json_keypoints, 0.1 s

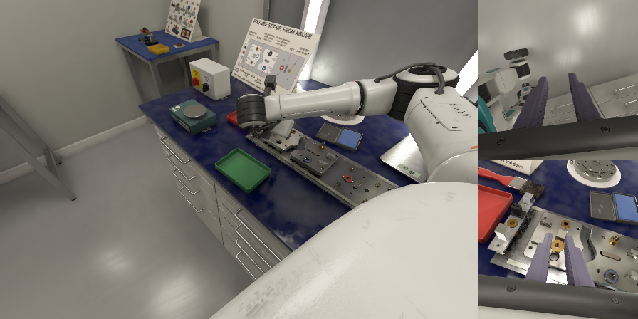R 489 -455 94, 27 -72 -64, -94 -35 0, 21. L 351 238 179, 0 0 -100, 100 -3 0, 35. Base. Head -34 46. Camera 137 -46 485, 57 -39 -72, -57 -82 0
{"right": {"points": [456.1, -368.9, 169.9, 507.9, -448.3, 93.5, 469.7, -462.7, 93.5]}, "left": {"points": [350.4, 238.4, 299.1, 378.4, 237.4, 179.2, 323.4, 238.8, 179.0]}, "base": [0.0, 0.0, 0.000], "head": [-0.601, 0.800]}

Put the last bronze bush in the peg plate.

{"right": {"points": [459.1, -367.9, 163.1, 508.9, -447.8, 86.6, 475.3, -460.5, 86.5]}, "left": {"points": [350.4, 238.6, 299.0, 378.4, 237.6, 179.1, 323.3, 239.0, 178.9]}}
